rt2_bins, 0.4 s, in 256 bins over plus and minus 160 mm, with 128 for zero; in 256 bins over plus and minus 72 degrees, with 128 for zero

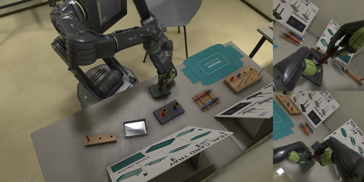R 481 -79 881, 0 0 -100, 100 -7 0, 3, tips 14 37 124, 24 54 125, 7 57 125, -10 43 56, -22 42 51. L 481 -74 809, 0 -95 -31, -100 0 0, 0, tips 16 -37 124, 16 -59 126, 7 -45 63, -10 -43 56, -22 -42 51. Base. Camera 714 -633 1640, -31 45 -84, 80 60 3

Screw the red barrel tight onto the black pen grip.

0 128 128 128 128 128 128 255 128 128 128 128 128 128 128 128 128 128 128 128 128 128 128 128 128 128 128 128 128 238 128 131 128 128 125 128 128 128 129 128 127 129 128 128 128 128 128 128
